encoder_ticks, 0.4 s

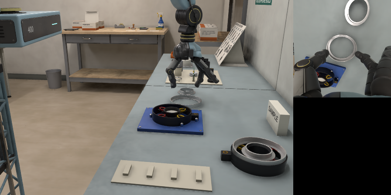R joints -30 54 -1 99 2 28 19, 652 325 87, -1 0 -100, 99 15 -1, 81, tips 0 -53 176, 30 124 158, 0 51 178, -30 124 157. Torso joints 702. Base. Camera 489 -826 413, 0 95 -32, 100 0 -1
1712,2658,2036,3175,2069,2365,2260,81,0,-53,176,30,124,158,0,51,178,-30,124,157,702,0,0,2048

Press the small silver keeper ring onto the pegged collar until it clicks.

1625,2721,2006,3044,2110,2429,2386,82,0,-54,176,30,125,157,0,51,178,-30,125,157,702,0,0,2048
